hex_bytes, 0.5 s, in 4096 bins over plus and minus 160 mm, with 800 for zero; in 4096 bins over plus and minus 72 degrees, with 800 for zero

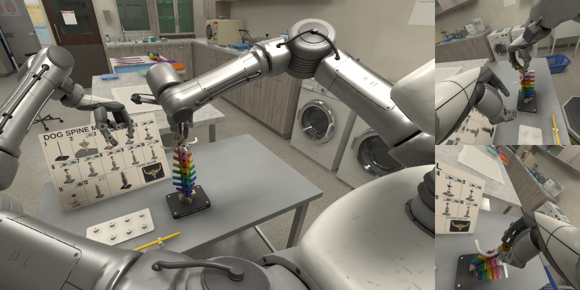R -123 344 627, 1 100 0, 15 0 99, 20, tips 15 31 134, 26 69 135, 6 66 134, -11 47 60. L -282 309 561, 28 94 -19, -56 0 -83, 21, tips 14 -24 134, 17 -76 136, 7 -47 80, -11 -43 71. Base. Camera 1394, 0 51 86, 100 0 0

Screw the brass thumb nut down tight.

7F67F67FF7FE806161C6B7FD7E17FC7FE8247FF7FE82E80380080080080C7F77FD800800800CBD800800800800800800800800800800800800800800800
